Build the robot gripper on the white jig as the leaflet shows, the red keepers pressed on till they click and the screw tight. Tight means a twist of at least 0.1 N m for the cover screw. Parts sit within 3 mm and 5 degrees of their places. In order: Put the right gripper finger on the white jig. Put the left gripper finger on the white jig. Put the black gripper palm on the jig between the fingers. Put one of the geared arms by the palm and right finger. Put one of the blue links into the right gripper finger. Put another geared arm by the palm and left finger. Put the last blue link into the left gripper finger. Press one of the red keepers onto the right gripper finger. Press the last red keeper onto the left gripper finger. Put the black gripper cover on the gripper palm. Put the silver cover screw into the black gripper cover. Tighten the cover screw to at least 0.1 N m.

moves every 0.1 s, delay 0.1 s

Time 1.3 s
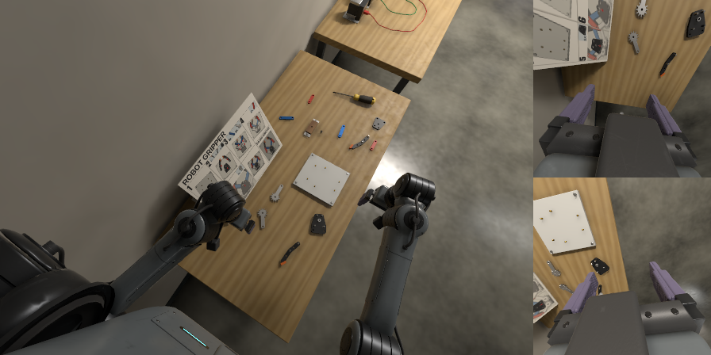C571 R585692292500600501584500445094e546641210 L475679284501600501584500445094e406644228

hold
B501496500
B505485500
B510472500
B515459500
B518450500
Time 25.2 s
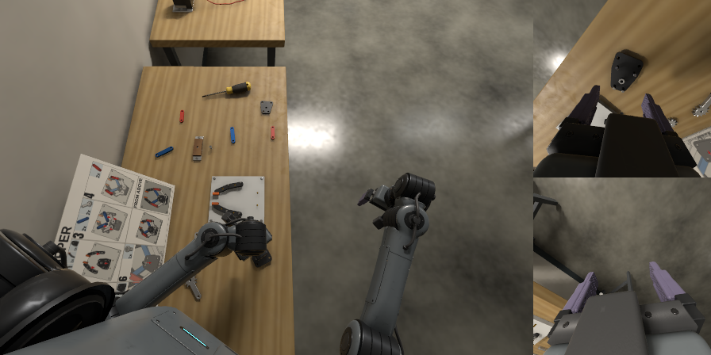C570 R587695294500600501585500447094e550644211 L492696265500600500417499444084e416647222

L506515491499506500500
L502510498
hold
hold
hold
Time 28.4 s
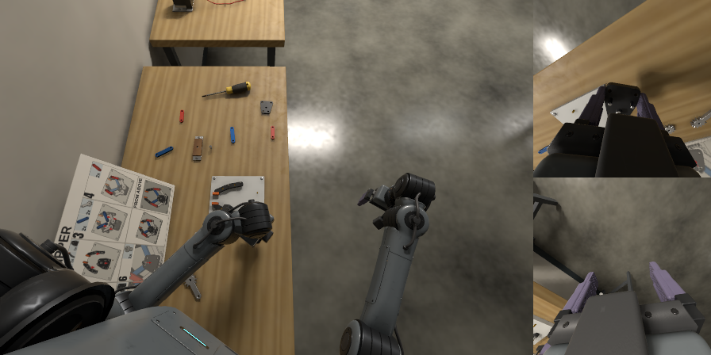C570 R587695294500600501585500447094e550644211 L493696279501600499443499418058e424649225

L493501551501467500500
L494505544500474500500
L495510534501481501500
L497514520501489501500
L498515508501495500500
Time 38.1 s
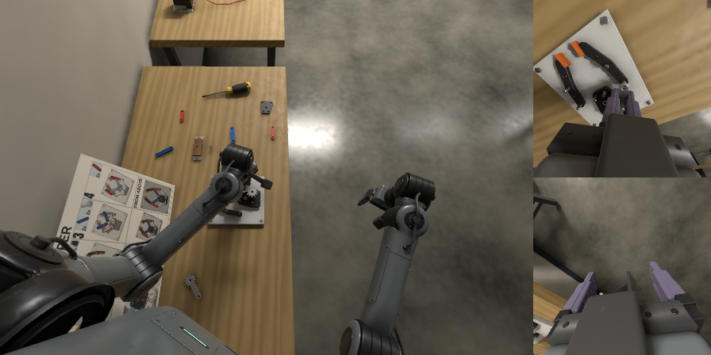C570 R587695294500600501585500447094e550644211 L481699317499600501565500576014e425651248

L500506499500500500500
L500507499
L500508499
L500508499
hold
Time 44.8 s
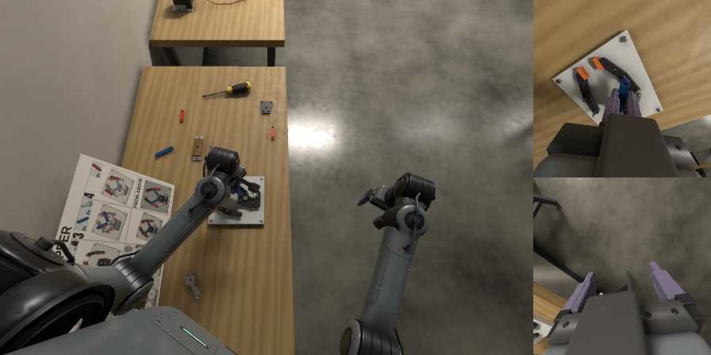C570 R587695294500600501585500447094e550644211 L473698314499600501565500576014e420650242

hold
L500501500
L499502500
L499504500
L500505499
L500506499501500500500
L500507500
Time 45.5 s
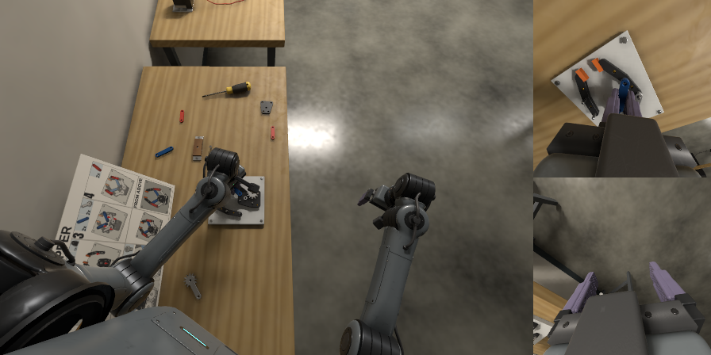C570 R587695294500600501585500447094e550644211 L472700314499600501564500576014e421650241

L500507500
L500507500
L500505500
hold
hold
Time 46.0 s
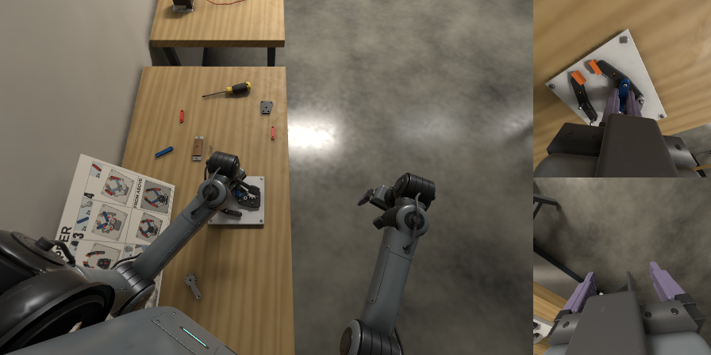C570 R587695294500600501585500447094e550644211 L472703314499600501565499576014e422651240

L500501500500500500514
L500501500500500500507
hold
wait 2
L500500500
hold
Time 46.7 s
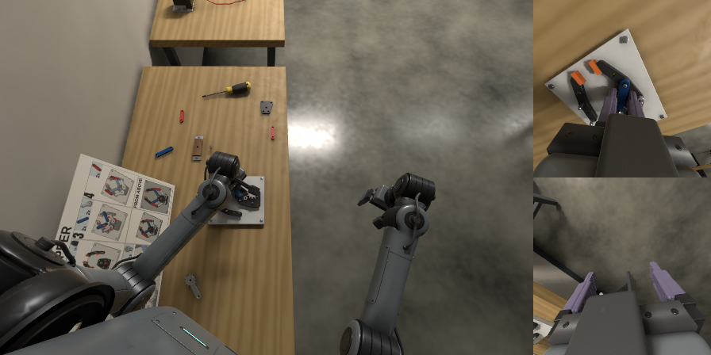C570 R584695297500600501585500447094e547644214 L469704317499600501565499576021e418651243

hold
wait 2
L500491500
L499483500
L499482501
L500484500
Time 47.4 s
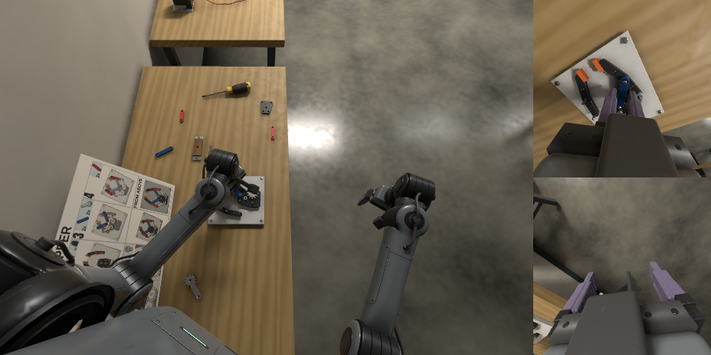C570 R587695294500600501585500447094e550644211 L472699314499600502565499576021e420650241

L501490499
hold
L500500500
hold
B499499501
B495493510
B488484527
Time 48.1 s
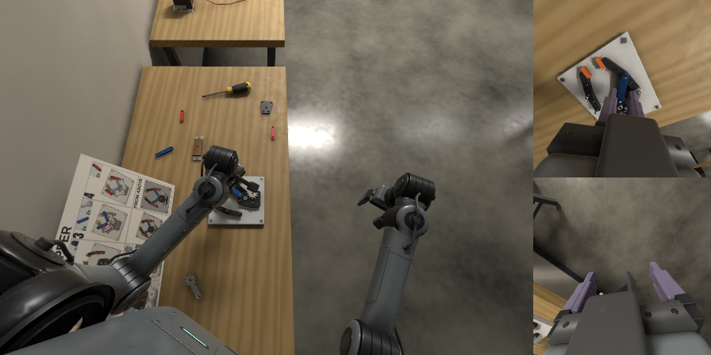C570 R587695294500600501585501447094e550644211 L472695314499600501564499576021e419650242

B480473544
B474465555
B472462560
B474464558
B478469549
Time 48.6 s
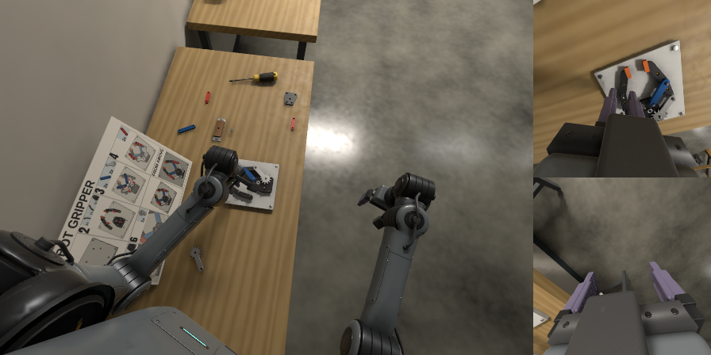C570 R585695292500600500585500448094e550644208 L470695311499600501564499577021e418651235

B484479534
B493490516
hold
hold
hold
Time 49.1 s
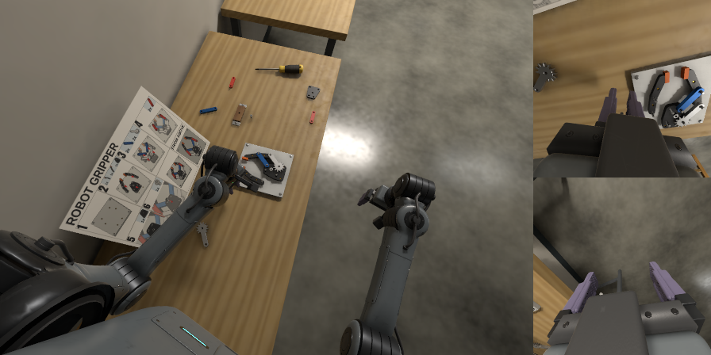C570 R586695296500600500585500447094e550644213 L471695315499600501564499576021e418650244

hold
hold
hold
hold
hold
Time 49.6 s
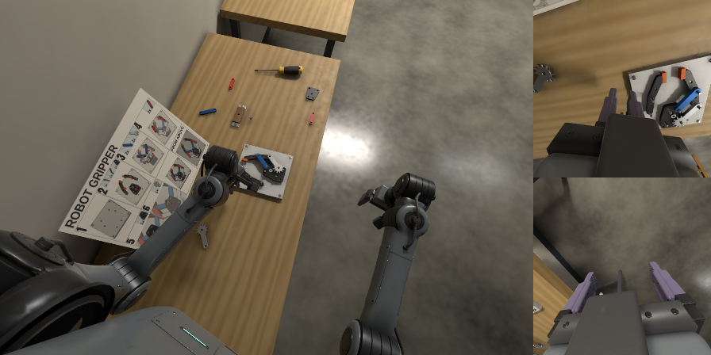C570 R586696296500600501585500447094e549646213 L471697315499600501564499576021e418652244

L496500492500502500520
L490500483500504500500
L484501473500508500500
L481501466500512500500
L477501459500517500500
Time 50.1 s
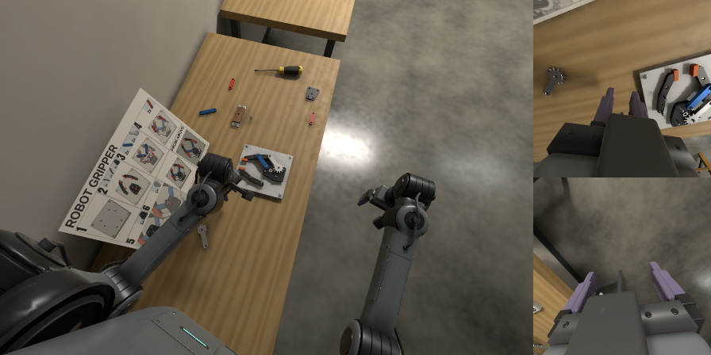C570 R586696296500600501585501447094e549646213 L467697309500600501570499572037e413651237

L474501453499521500500
L473501451499522500500
L474501453500521500500
L477502459500516500500
L481505466500511501500
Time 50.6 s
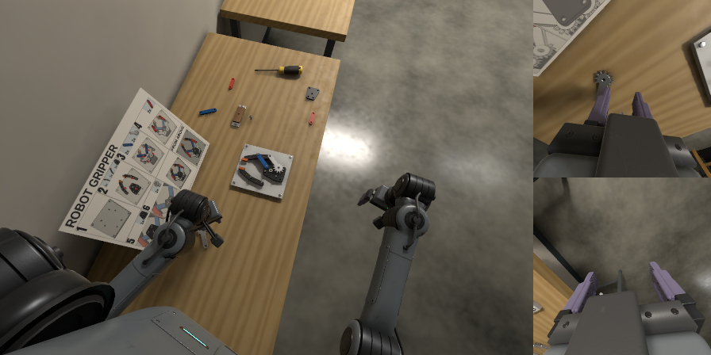C570 R586696296500600501585501447094e549646213 L454697284500600501591499541041e399639212

L489510479500507501500
L495513491
L499510498499501500500
hold
hold
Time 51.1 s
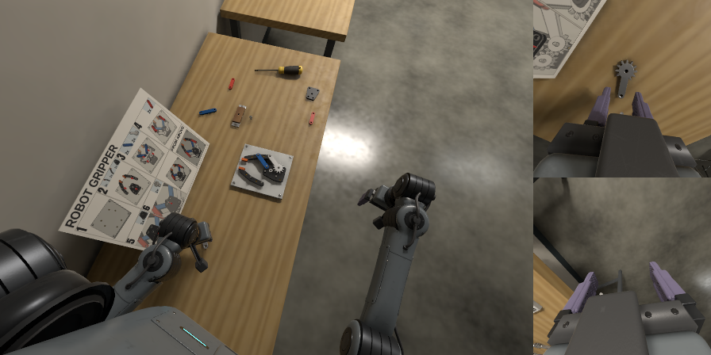C570 R586696296500600501585500447094e549646213 L448702274500600501595500530041e396631202

hold
hold
L500508500500500500486
L500516501
L501519501
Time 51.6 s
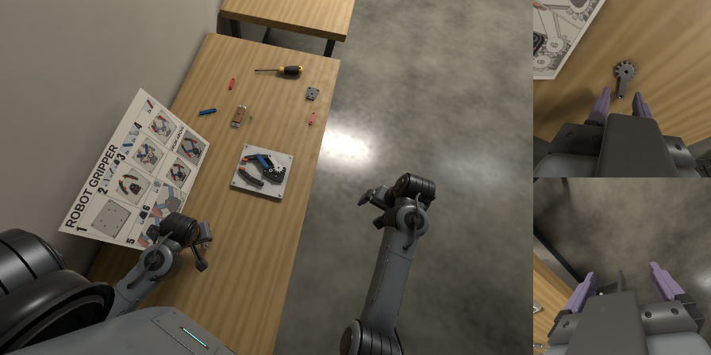C570 R586696296500600501585500447094e549646213 L448703274499600501595500530041e397632202

L501516500
L500510500501499499500
hold
L501500499500500500500
L500499501500501500480
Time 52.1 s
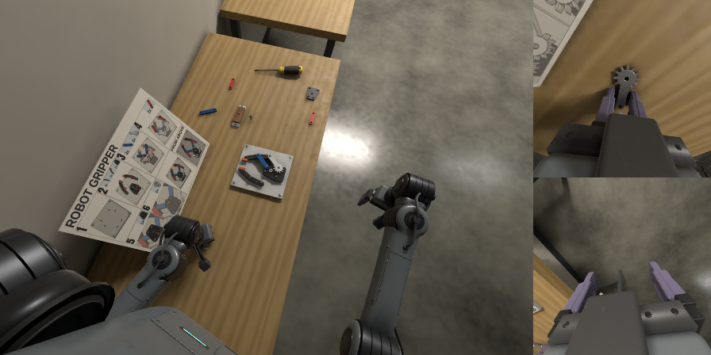C570 R586696296500600501585500447094e549646213 L448710274500600501595499531027e404633199

L500499501500500500500
L501500499
hold
L500498500
L500487500
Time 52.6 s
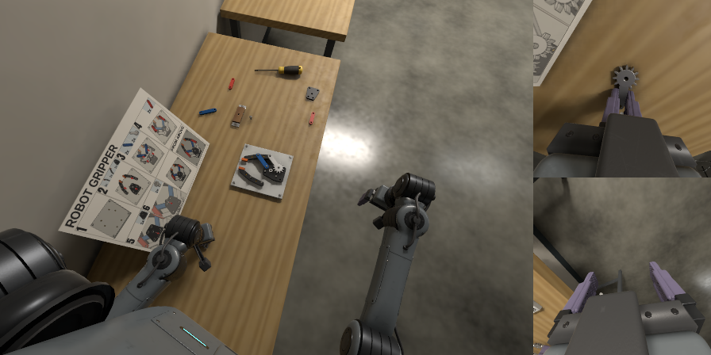C570 R586696296500600501585500447094e549646213 L448710274500600501595500531014e403633199

L500475500
L499471500
L499473500
L500484500
hold
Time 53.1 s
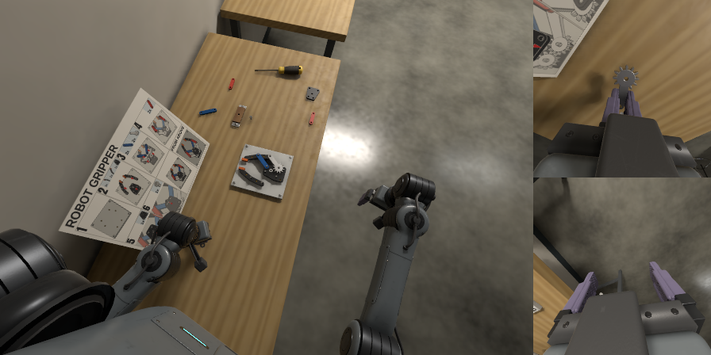C570 R586696296500600501585501447094e549646213 L448698274500600501595500531014e394631202

L501500500
hold
B501501499
B505503491
B514507477
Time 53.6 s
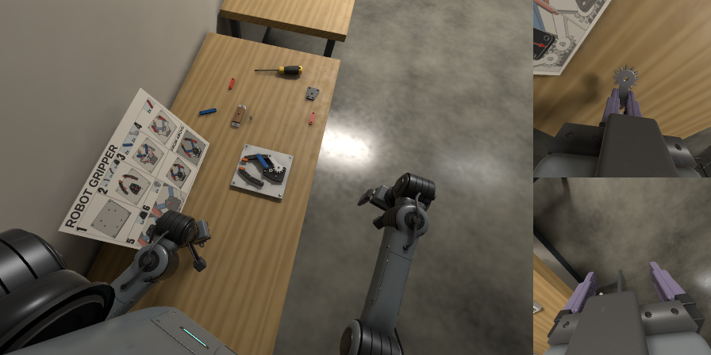C570 R586696296500600501585500447094e549646213 L448697274500600501595500531014e394631203

B524511462
B532515449
B538518439
B542520433
B543520431
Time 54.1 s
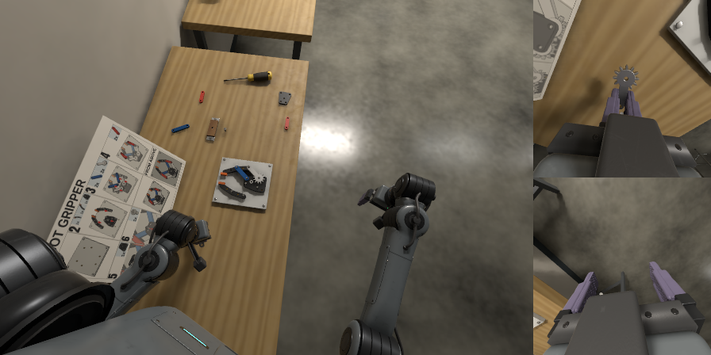C570 R592696292500600501584501446094e554645210 L453697272500600501596500529014e398630203

B541518435
B536516442
B529514452
B521510466
B511505482
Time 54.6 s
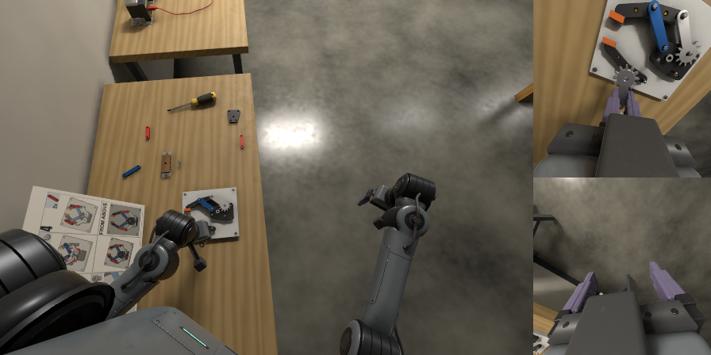C570 R587698293500600501584501445094e548647211 L449699274500600501596500529014e392632205

hold
hold
hold
hold
hold
